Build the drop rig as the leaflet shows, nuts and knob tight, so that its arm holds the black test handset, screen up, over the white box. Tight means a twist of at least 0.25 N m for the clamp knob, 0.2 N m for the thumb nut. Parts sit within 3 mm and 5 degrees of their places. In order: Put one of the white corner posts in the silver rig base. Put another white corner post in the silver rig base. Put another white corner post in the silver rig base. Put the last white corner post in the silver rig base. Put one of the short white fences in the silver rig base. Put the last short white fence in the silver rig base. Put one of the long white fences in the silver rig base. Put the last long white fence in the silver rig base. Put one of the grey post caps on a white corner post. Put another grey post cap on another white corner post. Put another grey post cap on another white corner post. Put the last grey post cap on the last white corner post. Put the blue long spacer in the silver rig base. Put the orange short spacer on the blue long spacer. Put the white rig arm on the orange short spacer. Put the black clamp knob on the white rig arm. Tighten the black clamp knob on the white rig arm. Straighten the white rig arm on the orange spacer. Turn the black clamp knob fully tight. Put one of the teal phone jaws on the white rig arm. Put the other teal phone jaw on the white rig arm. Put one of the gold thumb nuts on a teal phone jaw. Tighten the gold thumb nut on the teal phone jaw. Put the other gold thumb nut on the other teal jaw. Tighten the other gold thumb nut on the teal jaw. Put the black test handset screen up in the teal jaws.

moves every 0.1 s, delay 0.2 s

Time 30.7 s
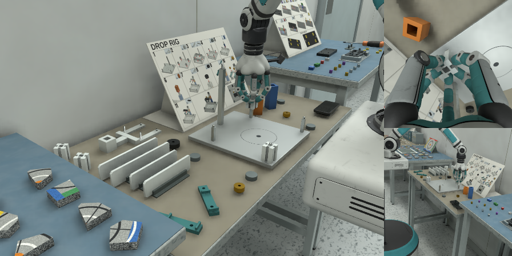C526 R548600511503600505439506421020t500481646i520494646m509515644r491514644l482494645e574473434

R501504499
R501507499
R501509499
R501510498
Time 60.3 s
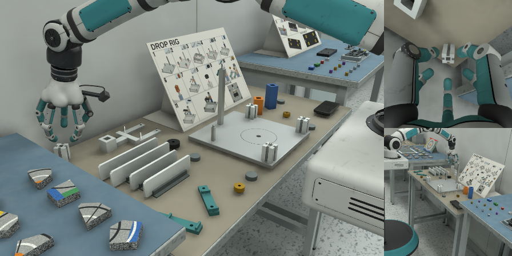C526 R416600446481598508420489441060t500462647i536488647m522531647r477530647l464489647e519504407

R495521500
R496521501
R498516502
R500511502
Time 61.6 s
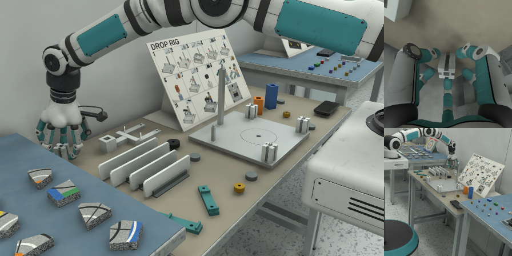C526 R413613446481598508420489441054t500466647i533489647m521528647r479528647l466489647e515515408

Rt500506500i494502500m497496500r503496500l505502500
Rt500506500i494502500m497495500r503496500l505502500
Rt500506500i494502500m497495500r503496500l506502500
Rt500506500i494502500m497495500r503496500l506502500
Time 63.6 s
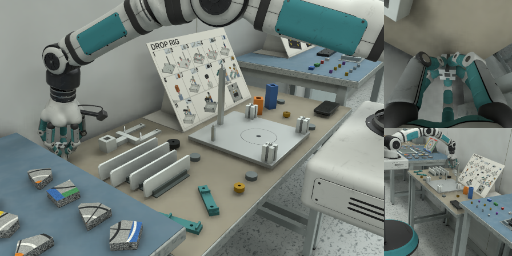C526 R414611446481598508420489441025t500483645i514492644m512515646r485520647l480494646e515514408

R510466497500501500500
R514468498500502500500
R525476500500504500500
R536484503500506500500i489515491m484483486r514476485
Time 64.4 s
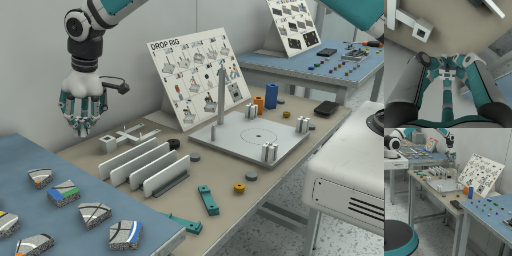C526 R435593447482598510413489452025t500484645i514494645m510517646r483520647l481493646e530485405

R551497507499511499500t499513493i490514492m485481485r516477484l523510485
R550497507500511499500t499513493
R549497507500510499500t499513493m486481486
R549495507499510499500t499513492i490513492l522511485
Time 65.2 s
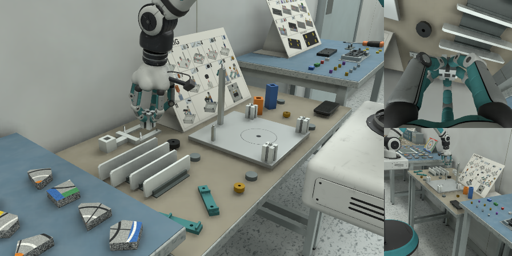C526 R475591453487598513403489480025t500484645i514495645m510517646r484520647l481494646e551467404

R549496507500510499500t498512494i491514493l522511485
R550496508499510498500t498511494
R548496508499510499500t498511494i492514493
R544496507500509499500t498511494
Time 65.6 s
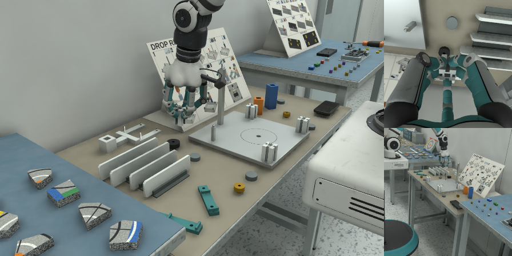C526 R496589456490598514401490496025t500484645i515495645m511517646r484520647l481494646e562460402

R533498509500506499500t498511494l522512485
R521501512500504499500t498511494
R513503514t498511494i492513493
R509503515t498511493
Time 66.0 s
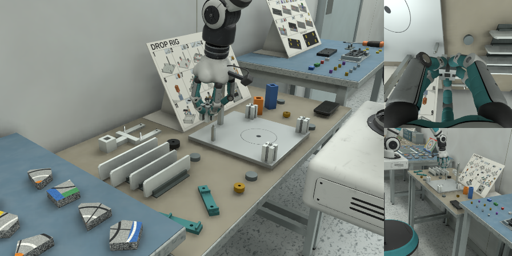C526 R512589460492599514401491507025t500484645i515495645m511516646r484520647l481494646e571457400

R508504514t498511494r517476482
R508504513t498511494l521513485
R506504509t498511494
R503504505t498511494
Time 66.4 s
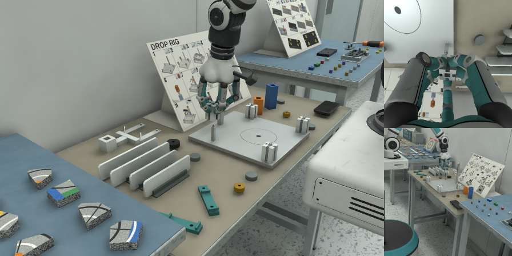C526 R516591466493599514401491508025t500484645i515495645m511516646r484520647l481494646e571458403

R501504502t498511494
R501504500t498511494m485481485
R501503499t498510495i492513494
R501502499t498510495
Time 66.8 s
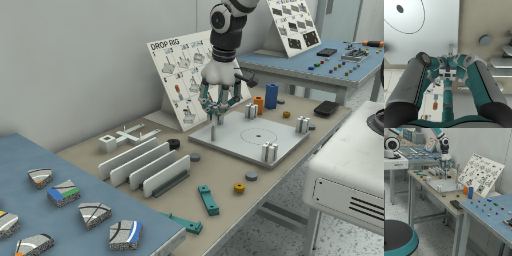C526 R517593468493599514401491508025t500484645i515495645m511516646r485521647l481494646e570459406

Rt498510495
Rt498511494r516475482
Rt498510494i492513493
Rt498510494
Rt498510494
Rt497510495
R500499500499499500500t498510495
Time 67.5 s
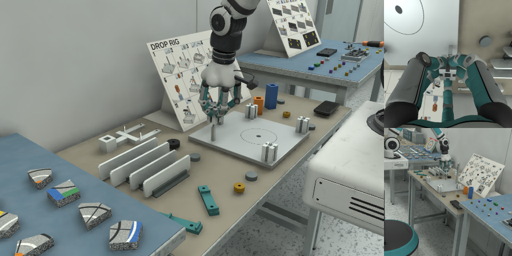C526 R517594468493599515401492508025t500484645i515495645m511516646r485520647l481494646e569459406

R500500500498498499500t498510495i493513494m484482485l520513486
R501502500498498499500t498510495
R502502499498498499500t498510495
R502501499498498499500t498510495l520514486
R501502500t498510495
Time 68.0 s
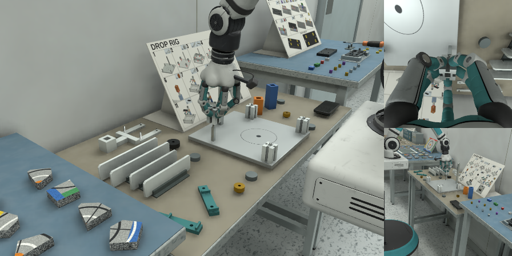C526 R517595468494599512400493505025t500484646i515495645m511516646r485520647l481494646e568460407

R501503500t498510495
R501503500t498510495
R501503500t498510495
R501503500t498510495
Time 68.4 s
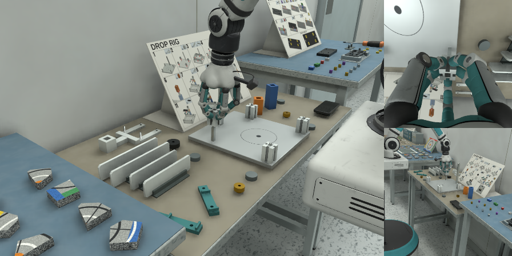C526 R517596468494599510400494504025t500484646i515495645m511516646r485521647l481494646e568460408

R501502500t498510494i493512494
Rt498510494
Rt498510494
Rt498510495
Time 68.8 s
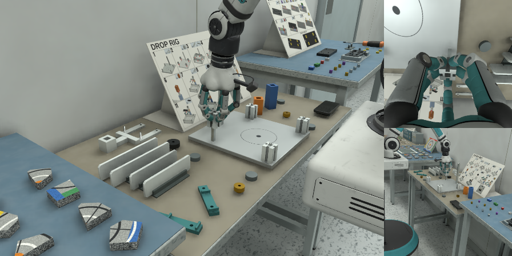C526 R517597468494599510400494504025t500484646i515495645m511516646r485521647l481494646e567461409

Rt498509495m483482484
Rt498509495
R501499499500499500500t498510495r516474481
Rt498510495l520515486
R500500499t498509495
R500502500t498509494
R500504500t498509495i494512495
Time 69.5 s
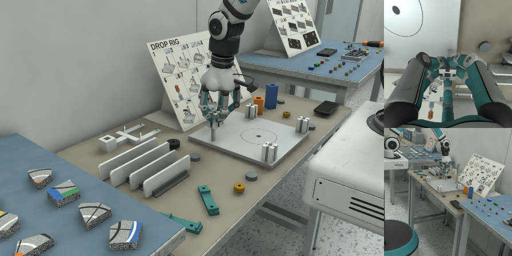C526 R517597468494599510400494503025t500484646i515495645m511516646r485520646l481494646e567461409

R501504500t498509495
R501503499t498509495l519515486
R501502500t498509495
Rt498509495
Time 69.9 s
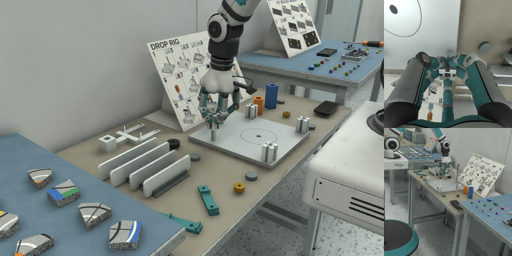C526 R517599468494599510400494503025t500484645i515495645m511516646r485520646l481494646e566462410

Rt498509495
Rt498509495
Rt498509495
Rt498509495
R502501500t498509495
R502503500t498509495m482483484
R501506500t498509495
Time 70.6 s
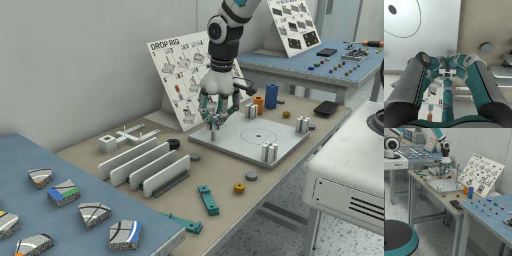C526 R517600468494599510400494503025t500483645i515495646m511516646r485520646l481494646e566462410

R501509500t498509495
R501511500t498509495
R501511500t498509495
R500510500t498509495
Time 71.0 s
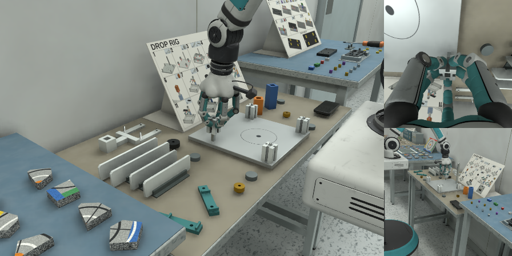C526 R517603468494599510400494503025t500484645i515495646m511516646r485520646l481494646e564464413

R500508500t498509495
R501506500t498509495
R501503500t498509496
R501502500t498509496
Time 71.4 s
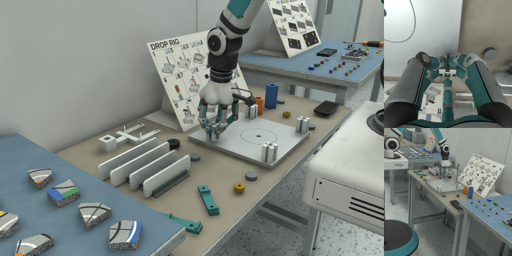C526 R516607468494599510400494503025t500484645i515495645m511516646r485520646l481494646e562465414

R500502500t498509495
Rt498509495
Rt498509495
Rt498509495
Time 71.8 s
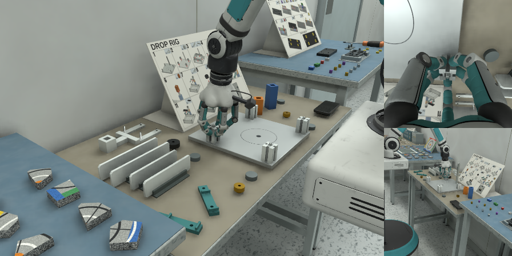C526 R516609468495599510400494503025t500484646i515495646m511516646r485520646l481494646e561466415

Rt498509495
Rt498507496i495509496m486486489r513480487l516509490
Rt499502499i498503499m495495497r505493497l505504498
Rt500499500i501500500m500501500r500500501l499500500
Rm500501500r500501500
Ri501501500
Rt500499500i501501500m500501500r500500499l500501500
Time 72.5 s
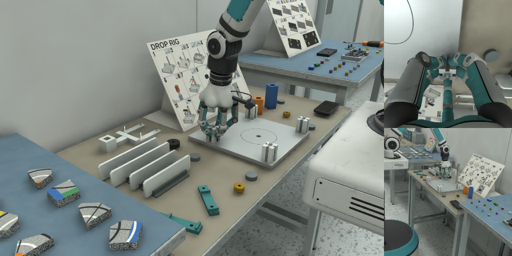C526 R516609468494599510400494503029t500482646i516493646m512517646r483522648l479493646e561466415

Rt500497500i503500500m501502500r499502499l498500500
Rt500491500i510498500m504506500r496505499l493498500
Rt500486500i516497500m507510499r494509499l488497499
Rt500486500i515496501m508511500r493509500l486496500
Rm506507500r496506500l491497500
